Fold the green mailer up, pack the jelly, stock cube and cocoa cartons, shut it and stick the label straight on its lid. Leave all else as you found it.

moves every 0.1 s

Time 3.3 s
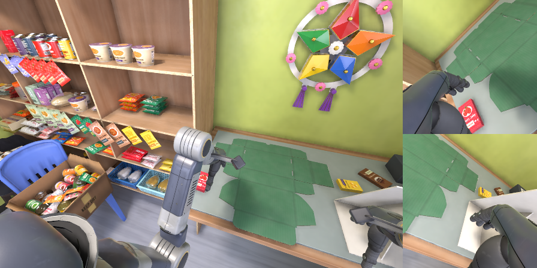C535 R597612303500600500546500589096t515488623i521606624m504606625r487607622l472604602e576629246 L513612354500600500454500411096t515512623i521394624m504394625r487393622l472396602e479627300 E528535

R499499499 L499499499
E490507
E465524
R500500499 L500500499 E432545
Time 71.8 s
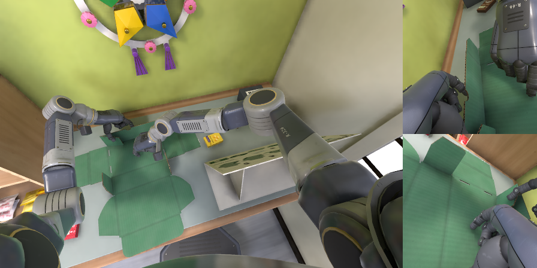C557 R446668334500600500400500501049t515504625i515591625m506544574r490540566l479539559e540583322 L419656354507599492422500438049t517497624i514410625m506456574r490460566l479461560e415616274 E494557

Rt503498500 L503501505499510499500t498498501i501499501
L501500503500506500500
Ri499502499
L500501501500501500500t495497500i502500500
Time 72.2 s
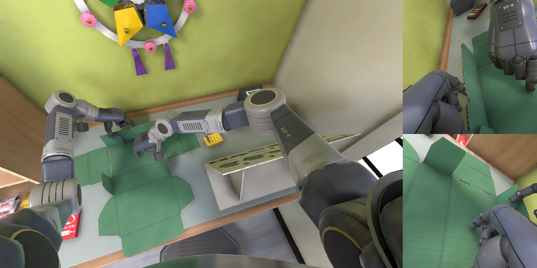C557 R446668334499600500400499501048t515504624i515590626m506544574r490540566l479539559e541583322 L419656356507599491416501446051t519498625i514409626m506456574r490460566l479461560e414613277 E494557

Lt496491500i502507500m500500499r500500499l500500499
Rt503498500 Lt497479499i502519500m500500497r500500497l500500497
Lt498469497i503530498
L501501499500499500500t496480499i502518499m500500497r500500497l501499497
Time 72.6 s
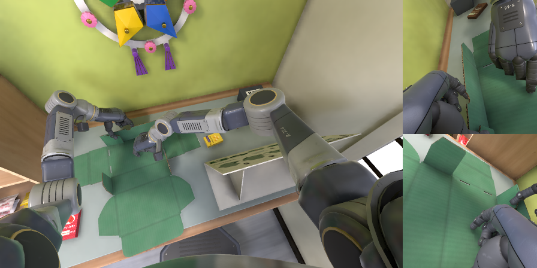C557 R446668334500600500400500501049t515503624i515591625m506544574r490540566l479539559e541583322 L419656356507599490416501445035t522488625i514421626m506456572r490460564l479461557e414613277 E494557

L500500498501496500500t494492500i502505500m500500497r500500497
L498500496501492501500t493500500i502497500m500500497r500500497l501499498
L496500494501488501500t493503500i501495500m500500497r500500497l500500498e502511482
L494500492501486501500t495506500i501495500m500500497r500500497l500500498
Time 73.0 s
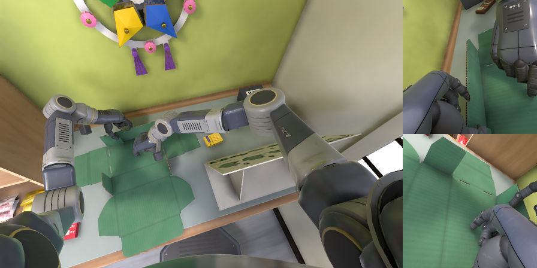C557 R446668334500600500400500501049t515504624i515591625m506544574r490540566l479539559e540583322 L419656354507599493424500435032t518485625i515419626m506456568r490460560l479460554e415617272 E494557

L492499491501484502500t497507500i500495500m500500497r500499499
L490499491502483502500t499505500i500496500m500500499
L488498491502483502500t499505500i500496500m500500504r500500502l500500502
L484498491501485502500t499508500i500493500m500500506r499501506l500501505
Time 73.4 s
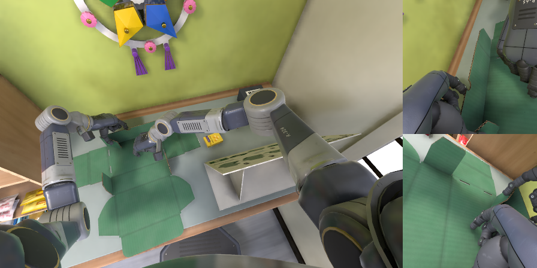C557 R446668334500600500400500501049t515504624i515591625m506544574r490540566l479539559e541583322 L414655350506600497443501418043t516493625i515413626m506456567r491459559l479460554e419623263 E494557

L480498491501488502500t499505500i500496500m500500506
Rt503498501 L479493492501492502500t500506499i500495499m500500505r500500504l500501504
L479485495501496502500i500497500r500500502l500500502
L484481499501500502500
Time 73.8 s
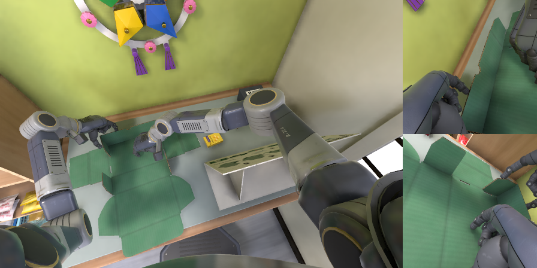C557 R446668334500600500400500501049t515504624i515591625m506544574r490540566l479539559e540583322 L405652347503600499455501411054t515500624i515406625m506457574r490460565l479461559e419624260 E494557

L492480501500502501500t500501500
L498485502
L500493502
hold
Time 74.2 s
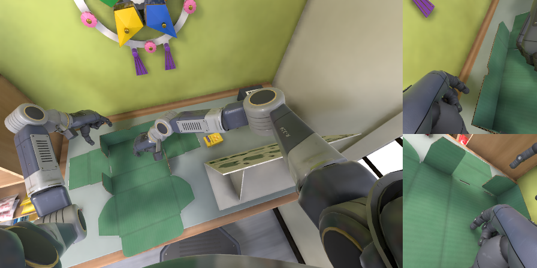C557 R446668334500600500400500501049t515504625i515591625m506544574r490540566l479539559e540583322 L403645347502600499453500412056t515501624i515405626m506457575r490460566l478461559e416622262 E494557

hold
Rt503497500
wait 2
R506519498e499508495 Le500497498
Re498507494 L500501500e501494497
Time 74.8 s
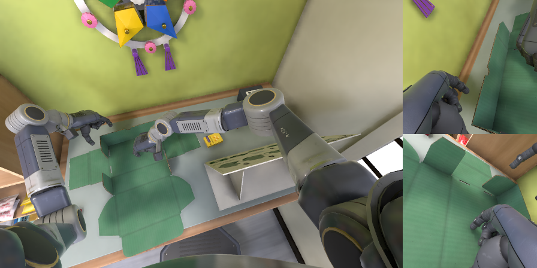C557 R446669334500600500400500501049t515503625i515590625m506544574r490540566l479539559e540584322 L403646347502600499453500411055t515501624i515405626m506457575r490460566l478461559e416623261 E494557

Re497507492 Le503491497
Re497507490 Le504489497
Re496507489 L501502501e505487497
Re495506487 Le505485497
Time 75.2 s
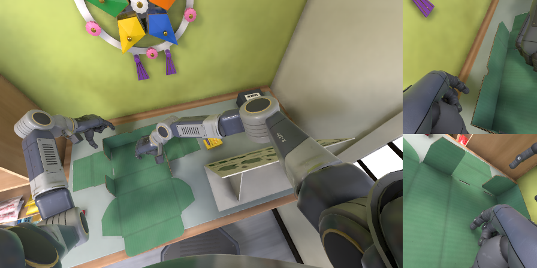C557 R446675334500600500400500501049t515503624i515590625m506544574r490540566l479539559e539589320 L403653347502600499453500412055t515501624i515405626m506457575r490460566l478461559e418624260 E494557

Re494505486 Le505483497
Re493505484 Le505483497
Re492505483 Le504483497
Re491504483 Le504483498
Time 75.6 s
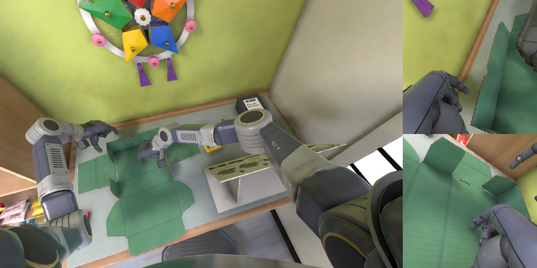C557 R446683334500600500400500501049t515503624i515590625m506544574r490540566l479539559e536595316 L403661347502600499453500412055t515501624i515405626m506457575r490460566l478461559e420624259 E494557

Re491504482 Le503483498
Re491504482 L500500501e503485498
Rt502498500e491504483 Le502487499
R507518497e492505485 Le502490499
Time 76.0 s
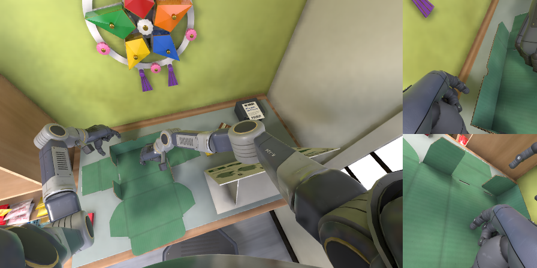C557 R446691335500600500400500501049t515503624i515590625m506544574r490540566l479539559e532600311 L403669347502600499453500412055t515501624i515405626m506457575r490460566l478461559e421626259 E494557

Ri499503499e493505487
L500500501
Ri499503500
hold
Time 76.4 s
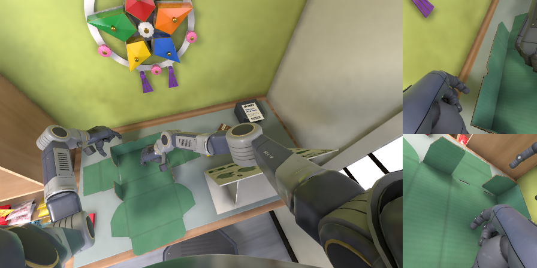C557 R446693335500600500400500501050t516503624i515590625m506544574r490540566l479539559e531601310 L403670347502600499453500412055t515501624i515405626m506457575r490460566l478461559e421625259 E494557

hold
hold
Rt502499500 L496501499500494500500
L493503495499486500500t500499500i500499500
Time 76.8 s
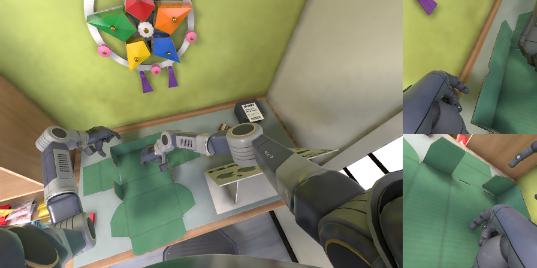C557 R446693334500600500400500501049t516503624i515590625m506544574r490540566l479539559e531601310 L402670346502600499459500409056t515501624i515405626m506457575r490460566l478461559e422626258 E494557

Ri498503500 L491505491499478499500t500494501i500505501m500500499
L488506488499471499500t500497500i500502500m500500499
Ri498503500 L485508485498466499500t500498500i500502500m499500500
Rt503499500 L484509484498464500500t500499499i500501499m500500501
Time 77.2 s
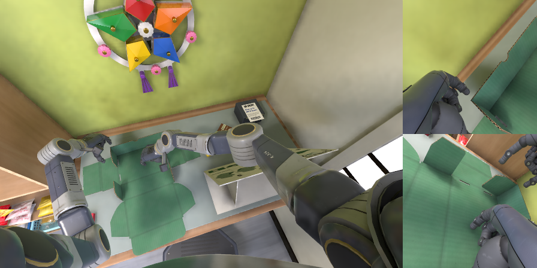C557 R446693335500600500400500501049t515503624i515591625m506544574r490540566l479539559e531601310 L397673340504600499504499400050t515498625i515408626m506457574r490460566l478461559e431630251 E494557

L483510484498464500500t500497497i500502499
L483511484498464499500t500496495i500503497
Rt503499501 L483512484498464499500t500496494i500505494
L483513484498464500500t500494502i500508501m500500498r500500499l500500499
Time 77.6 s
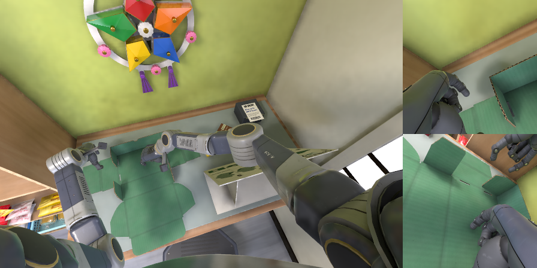C557 R446693335499600500400499501049t515503624i515591625m506544574r490540566l479539559e531601310 L389678332506600499556496417042t515492619i515414621m506457575r490460566l478461559e440632246 E494557

L483514484498464500500t499500500i500501496m500500499r500499500l501500500
L483515484498464499500t500497493i500502492
L483515484498464499500t500497490i500500492m500500501r500500501l500500501
L483515484497464499500t500497491i500503492
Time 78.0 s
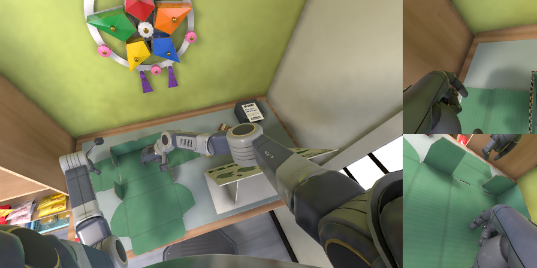C557 R446693335500600500400500501049t515504624i515591625m506544574r490540566l479539559e531601310 L382684324508600501591493459036t515488613i515417615m506457574r490460566l479461560e442632245 E494557

L483516485497464499500t501496493i501504493
Ri499502500 L484517485498464499500t500497499i500503499r500500499l500500499
L485516486498466500500t500490498i501509499m500500497r500500497l501500498
L487515487498469500500t500498499i500502499m500500499r500500499l501500500
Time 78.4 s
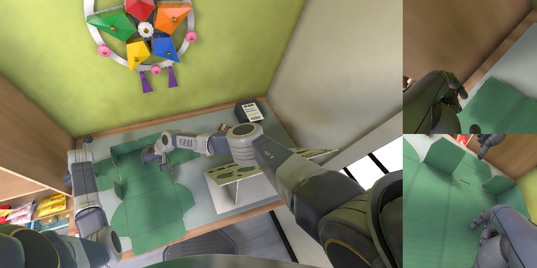C557 R446693335500600500400500501049t515503624i515591626m506544574r490540566l479539559e531601310 L375690317508600502599492511025t516481609i516425611m506456573r490460564l479461559e438631250 E494557

L491514492499479500500t500493497i501507496m500500498r500500499l500500499e488496510
L496514497499490500500t500504498i500496497m500500502r500500502l500500501
L500515500i500496499
L502515502500499499500t500505500
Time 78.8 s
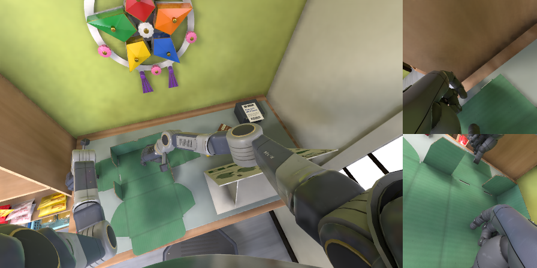C557 R446693335500600500400500501049t516503624i515591626m506544574r490540566l479539559e531601310 L374697316508600502596492525029t516483607i516423608m506457574r490460566l479461559e434630254 E494557

Rt502500501 L501510502
L501504502
L505503503
L508503504
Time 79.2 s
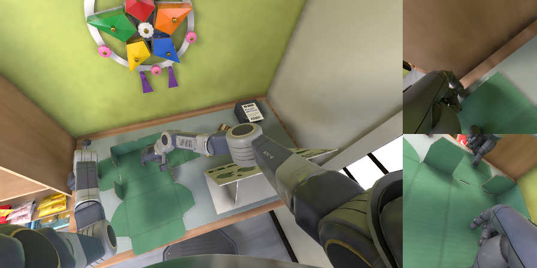C557 R446693335500600500400500501049t515504625i515591626m506544574r490540566l479539559e531601310 L375698316508600503596492526030t516484607i516422607m506456574r490460566l479461560e434630254 E494557

Rt503499500 L510503505i499499501
L511503505500501499500
L508503504500501496500
Ri499502499 L505502503501501493500i500506500
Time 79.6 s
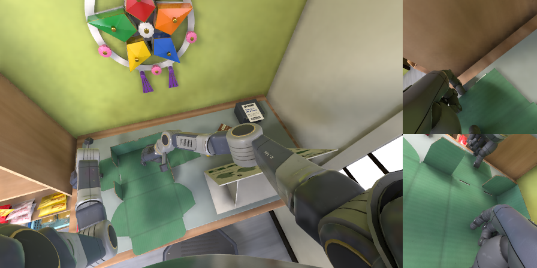C557 R446693335500600500400500501049t515503624i515591626m506544574r490540566l479539559e531601310 L377697318510599503596489526034t516484607i515415608m506456574r490460566l479461560e435630254 E494557

L503500502502501489500i501509500
L502498501503500485500i501510500
L502497501504500483500i501511500
L503496501504501483500i502512499
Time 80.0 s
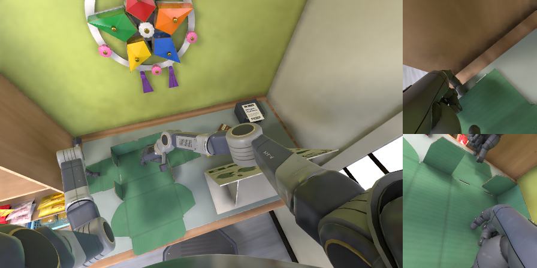C557 R446693335500600500400500501050t515502624i515590625m506544574r490540566l479539559e531601310 L378695317530595509592469525033t516484607i515415609m506456574r490460566l479461560e433629255 E494557

L504495502504501483500i502513499
L504494502504501483500i502514498
L506493503504501484500i502516497
L508492504504501487500i502517497
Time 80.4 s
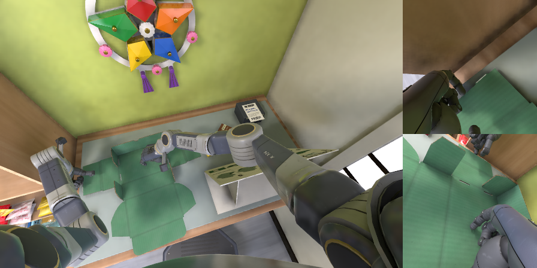C557 R447693335500600500400500501050t515502624i515590625m506544574r490540566l479539559e532601310 L378691317550586514583448522033t516484607i515415609m506456574r490460566l479461560e429628258 E494557

Rt503502500i499504501 L510491504502502490500i503518496
Ri499504501 L510491504501502493500i502512497
Ri499504501 L500494502500500499500i499495501
L494502498499500504500i498491502
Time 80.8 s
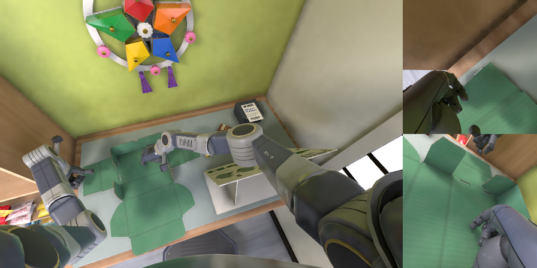C557 R446693335499600500400499501049t516504624i515592626m506544574r490540566l479539559e530601310 L379688318555583515580444521027t516484607i517428606m506456574r490460566l479461560e426627259 E494557

Rt502500501 L490507497498500507500i499492502
L489509497498500509500
L493512498497500510500
Ri499502499 L497514500497500510500
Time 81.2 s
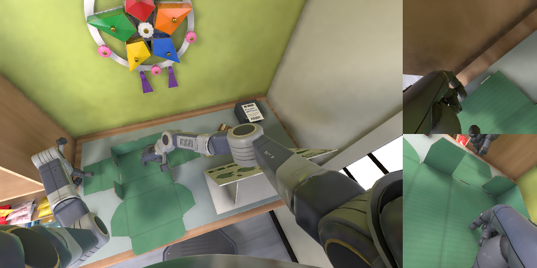C557 R446693335499600500400499501049t516503624i515590626m506544574r490540566l479539559e531601310 L375692316543590511587456522030t516484607i516422608m506456574r490460566l479461560e428628258 E494557

Ri499503499 L499513501498500508500
L500511502499500506500
L503508502
L506504503
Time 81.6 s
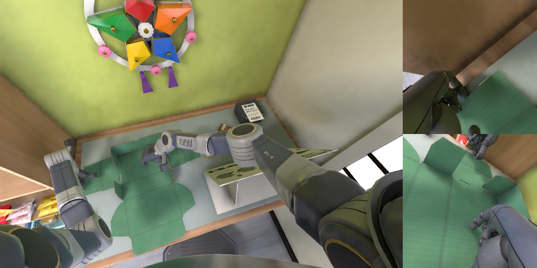C557 R446693335500600500400500501049t516503624i515591625m506544574r490540566l479539559e531601310 L375695316536593510590463523030t516484607i516422607m506456574r490460566l479461560e430629257 E494557

Rt503502501 L508503503
L508502504499500499500
L508497503
L507490503i500504500
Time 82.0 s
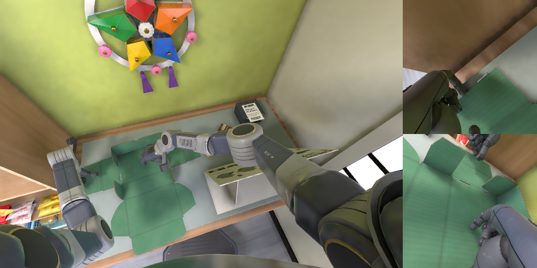C557 R446693335500600500400500501050t516502625i515590625m506544574r490540566l479539559e531601310 L378693317535593510590464523033t516484607i516416608m506456574r490460566l479461560e432629256 E494557

L509484504i500507500
L512481505i500509499
Ri500504499 L515483505500500497500i501512499
Rt503504500 L516488506501501495500i502513498
